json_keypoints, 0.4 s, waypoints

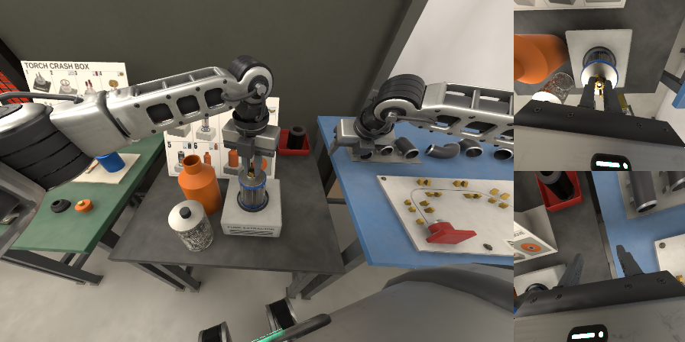R 401 -373 199, 39 -17 -91, -39 -92 0, 61. L 404 -102 207, 0 0 -100, -57 -82 0, 16. Base. Head -17 47. Camera 116 -24 517, 66 -21 -73, -30 -95 0
{"right": {"points": [354.1, -352.8, 308.1, 416.6, -335.8, 199.3, 384.8, -409.9, 199.4]}, "left": {"points": [404.4, -101.9, 327.2, 394.0, -116.3, 207.1, 414.6, -86.8, 207.2]}, "base": [0.0, 0.0, 0.000], "head": [-0.303, 0.814]}

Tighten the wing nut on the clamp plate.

{"right": {"points": [354.1, -353.0, 308.0, 416.6, -336.0, 199.3, 384.8, -410.0, 199.3]}, "left": {"points": [404.1, -102.2, 327.2, 394.6, -104.6, 207.1, 413.9, -99.3, 207.2]}}
